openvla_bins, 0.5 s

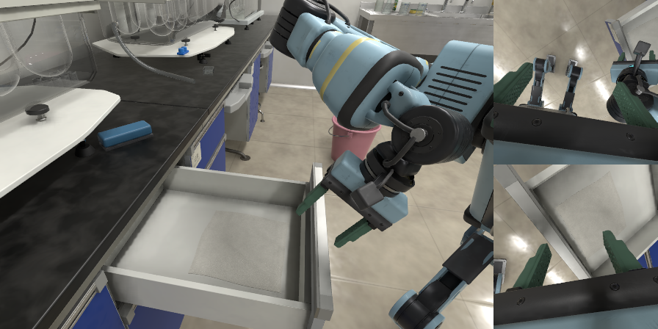R 126 99 459, -47 64 61, -77 -64 8, 71. L 249 -14 185, -2 83 55, -57 -47 68, 110. Camera 1111, 2 -83 -55

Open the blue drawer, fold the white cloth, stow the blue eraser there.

114 112 140 103 192 151 186 128 128 128 128 128 128 255
